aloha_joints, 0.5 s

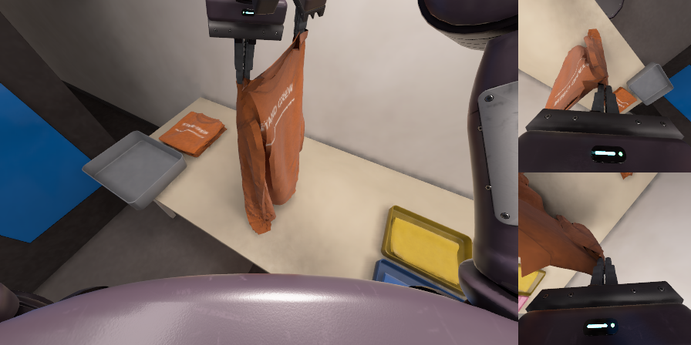R joints 132 -8 -148 39 -64 54 -147, 695 -107 658, 40 -6 -91, 88 31 37, 2. L joints 157 -6 -135 80 -68 69 -12, 475 28 657, 8 12 -99, -17 98 10, 2. Torso joints 938. Base. Head 0 55. Camera 115 -3 841, 58 0 -82, 0 -100 0
[2.746, -0.105, -2.359, 1.389, -1.179, 1.199, -0.216, 0.02, 2.298, -0.143, -2.575, 0.686, -1.109, 0.948, -2.570, 0.02, 0.938, 0.000, 0.000, 0.000, -0.001, 0.961]

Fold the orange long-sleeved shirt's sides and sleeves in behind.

[2.749, -0.095, -2.354, 1.402, -1.180, 1.193, -0.215, 0.01, 2.305, -0.136, -2.558, 0.703, -1.115, 0.930, -2.568, 0.00, 0.938, 0.074, 0.132, -0.003, -0.001, 0.960]
